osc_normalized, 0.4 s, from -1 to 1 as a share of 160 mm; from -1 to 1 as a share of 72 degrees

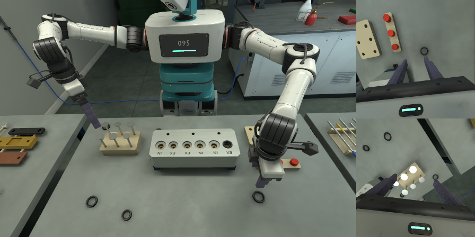R 419 -356 227, 0 0 -100, -71 -71 0, 128. L 573 266 110, -9 11 -99, 100 -1 -9, 59. Base. Camera 861 58 664, -70 -11 -71, -9 99 -7

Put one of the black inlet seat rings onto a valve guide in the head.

[0.000, 0.000, 0.000, 0.000, 0.000, 0.000, -1.00, 0.097, 0.066, -0.166, -0.043, -0.014, -0.210, 0.08, 0.000, 0.000, 0.000]
